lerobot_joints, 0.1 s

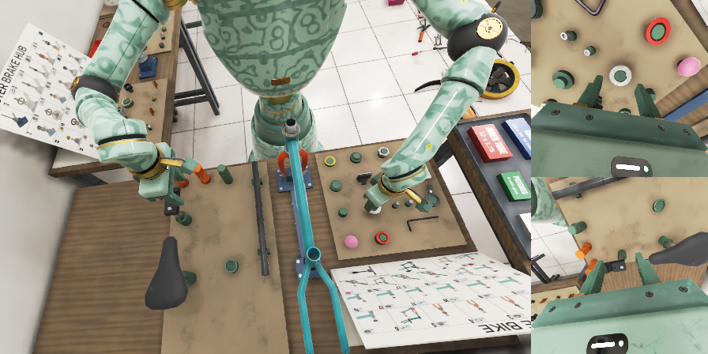R joints 64 46 -48 100 123 -140 5, 494 -288 273, 0 0 -100, 100 1 0, 54. L joints 78 33 -103 73 100 -75 91, 528 230 68, 0 1 -100, 43 -90 -1, 57. Torso joints 322. Base. Camera 746 -36 787, -44 -7 -90, 10 99 -13
{"right_j1.pos": 63.8, "right_j2.pos": 46.3, "right_j3.pos": -48.1, "right_j4.pos": 100.2, "right_j5.pos": 123.1, "right_j6.pos": -139.6, "right_j7.pos": 5.4, "right_grip.pos": 49, "left_j1.pos": 77.9, "left_j2.pos": 32.8, "left_j3.pos": -102.9, "left_j4.pos": 73.0, "left_j5.pos": 100.5, "left_j6.pos": -74.6, "left_j7.pos": 90.7, "left_grip.pos": 52, "t1.pos": 321.8, "forward.pos": 0.0, "left.pos": 0.0, "turn_left.pos": 0.0}

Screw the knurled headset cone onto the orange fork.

{"right_j1.pos": 63.8, "right_j2.pos": 46.3, "right_j3.pos": -48.1, "right_j4.pos": 100.2, "right_j5.pos": 123.1, "right_j6.pos": -139.6, "right_j7.pos": 5.4, "right_grip.pos": 49, "left_j1.pos": 77.3, "left_j2.pos": 32.3, "left_j3.pos": -102.8, "left_j4.pos": 72.0, "left_j5.pos": 100.1, "left_j6.pos": -74.0, "left_j7.pos": 90.1, "left_grip.pos": 52, "t1.pos": 321.8, "forward.pos": 0.0, "left.pos": 0.0, "turn_left.pos": 0.0}
